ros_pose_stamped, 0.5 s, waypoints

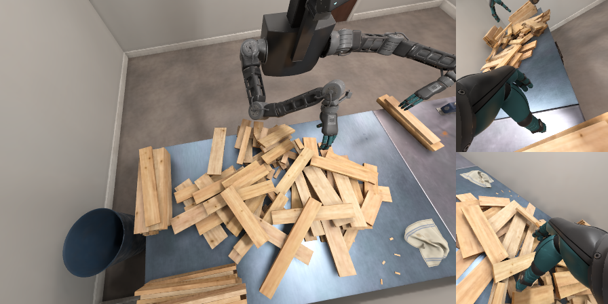R 549 37 1085, 0 0 -100, 100 0 0, 96, tips 15 -12 123, 21 106 124, 4 106 125, -13 107 122. L 336 650 978, -1 0 -100, -38 93 0, 83, tips 15 2 124, 21 -96 126, 4 -96 125, -13 -96 122. Base. Camera 891 -405 1809, -40 -2 -92, 9 99 -6
right_pose: {position: {x: 0.5488, y: 0.0372, z: 1.0850}, orientation: {x: 0.707, y: 0.707, z: 0.000, w: 0.001}}
right_gripper: {position: 0.0960}
right_thumb: {thumb_x: 0.0150, thumb_y: -0.0119, thumb_z: 0.1231}
right_index: {index_x: 0.0211, index_y: 0.1056, index_z: 0.1242}
right_middle: {middle_x: 0.0039, middle_y: 0.1062, middle_z: 0.1253}
right_ring: {ring_x: -0.0125, ring_y: 0.1067, ring_z: 0.1216}
left_pose: {position: {x: 0.3356, y: 0.6500, z: 0.9775}, orientation: {x: 0.193, y: -0.981, z: 0.001, w: 0.005}}
left_gripper: {position: 0.0833}
left_thumb: {thumb_x: 0.0149, thumb_y: 0.0023, thumb_z: 0.1242}
left_index: {index_x: 0.0211, index_y: -0.0961, index_z: 0.1257}
left_middle: {middle_x: 0.0041, middle_y: -0.0957, middle_z: 0.1254}
left_ring: {ring_x: -0.0127, ring_y: -0.0962, ring_z: 0.1215}
base: {forward: 0.0000, left: 0.0000, turn_left: 0.000}

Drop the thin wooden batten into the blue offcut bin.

right_pose: {position: {x: 0.5482, y: 0.0369, z: 1.0848}, orientation: {x: 0.707, y: 0.707, z: 0.000, w: 0.000}}
left_pose: {position: {x: 0.3349, y: 0.6497, z: 0.9771}, orientation: {x: 0.193, y: -0.981, z: 0.000, w: 0.005}}
left_gripper: {position: 0.0835}
left_thumb: {thumb_x: 0.0149, thumb_y: 0.0026, thumb_z: 0.1242}
left_index: {index_x: 0.0210, index_y: -0.0963, index_z: 0.1257}
left_middle: {middle_x: 0.0041, middle_y: -0.0963, middle_z: 0.1253}
left_ring: {ring_x: -0.0126, ring_y: -0.0964, ring_z: 0.1215}
base: {forward: 0.0094, left: -0.1177, turn_left: 0.069}
